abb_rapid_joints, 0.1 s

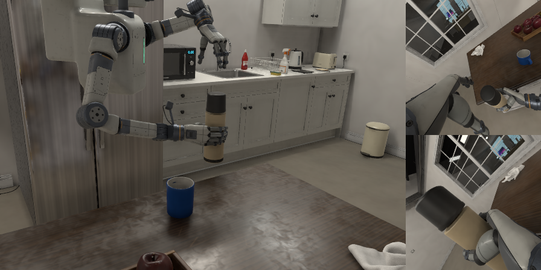R joints -4 33 -47 100 86 36 26, 432 -58 151, 62 78 -4, 79 -62 4, 55, tips 15 13 124, 20 83 125, 4 82 125, -12 84 122, -28 88 108. L joints 110 29 -85 117 -98 73 -124, 388 -32 388, 0 0 -100, -81 59 0, 96, tips 15 12 123, 24 -105 124, 6 -106 125, -10 -40 66, -22 -39 60. Torso joints 767. Camera 585 -1290 539, -16 93 -32, 98 18 4
T_ROB_R: MoveAbsJ [-3.6,33.3,-47.2,100.2,85.8,35.8,25.7], vmax, fine, tool0;
T_ROB_R: g_MoveTo 54.7;
T_ROB_R: Set_thumb [14.7,12.6,123.7];
T_ROB_R: Set_index [20.2,83.1,124.9];
T_ROB_R: Set_middle [3.9,81.6,125.0];
T_ROB_R: Set_ring [-12.5,83.8,121.6];
T_ROB_R: Set_little [-28.2,87.5,108.3];
T_ROB_L: MoveAbsJ [109.9,29.3,-84.9,116.5,-97.8,73.2,-124.1], vmax, fine, tool0;
T_ROB_L: g_MoveTo 96.0;
T_ROB_L: Set_thumb [15.1,12.3,123.0];
T_ROB_L: Set_index [24.0,-105.4,124.4];
T_ROB_L: Set_middle [5.9,-106.2,125.3];
T_ROB_L: Set_ring [-9.9,-40.0,66.0];
T_ROB_L: Set_little [-21.7,-38.9,60.0];
Set_torso [766.7];

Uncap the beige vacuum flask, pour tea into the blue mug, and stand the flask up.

T_ROB_R: MoveAbsJ [-2.6,33.0,-49.3,100.7,84.3,32.9,25.7], vmax, fine, tool0;
T_ROB_R: g_MoveTo 40.0;
T_ROB_R: Set_thumb [17.7,58.6,109.7];
T_ROB_R: Set_index [19.9,60.6,122.4];
T_ROB_R: Set_middle [4.1,69.0,122.3];
T_ROB_R: Set_ring [-11.9,76.4,120.9];
T_ROB_R: Set_little [-26.9,81.2,109.5];
T_ROB_L: MoveAbsJ [107.0,31.7,-85.0,117.2,-97.7,69.9,-130.8], vmax, fine, tool0;
T_ROB_L: Set_thumb [15.0,12.0,123.1];
T_ROB_L: Set_index [23.6,-105.5,124.3];
T_ROB_L: Set_middle [5.5,-106.2,125.3];
T_ROB_L: Set_ring [-10.1,-40.0,65.6];
T_ROB_L: Set_little [-21.3,-38.9,60.3];
